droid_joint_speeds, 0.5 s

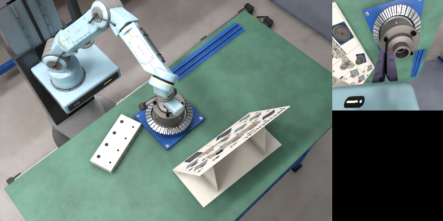R joints -43 40 -49 80 -121 -91 110, 597 158 199, -3 4 -100, -100 0 3, 5. Torso joints 489. Base. Camera 1176 -290 1453, -39 30 -87, 66 75 -4

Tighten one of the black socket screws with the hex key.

[0.12, -0.05, 0.25, -0.05, -0.24, 0.01, -1.55, 1.00, 0.000, 0.000, 0.000, 0.000]
